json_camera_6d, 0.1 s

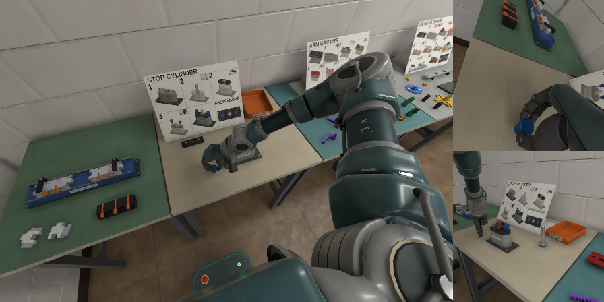R -52 70 719, 1 57 82, -99 -11 8, 18, tips 16 31 124, 24 62 125, 6 65 125, -10 43 56, -22 42 51. Base. Head -20 55. Camera 674, 0 -57 -82
{"arm": {"position": [-0.052, 0.070, 0.719], "rotation": [-0.135, 0.812, -0.567, -0.991, -0.105, 0.085], "gripper": 0.018, "thumb": [0.016, 0.031, 0.124], "index": [0.024, 0.062, 0.125], "middle": [0.006, 0.065, 0.125], "ring": [-0.010, 0.043, 0.056], "little": [-0.022, 0.042, 0.051]}, "base": [0.000, 0.000, 0.000], "head": [-0.350, 0.958]}

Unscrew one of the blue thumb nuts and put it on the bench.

{"arm": {"position": [-0.052, 0.075, 0.726], "rotation": [-0.196, 0.805, -0.560, -0.981, -0.156, 0.118], "gripper": 0.003, "thumb": [0.018, 0.047, 0.119], "index": [0.022, 0.054, 0.123], "middle": [0.006, 0.057, 0.122], "ring": [-0.010, 0.043, 0.056], "little": [-0.021, 0.041, 0.051]}, "base": [0.000, 0.000, 0.000], "head": [-0.350, 0.958]}
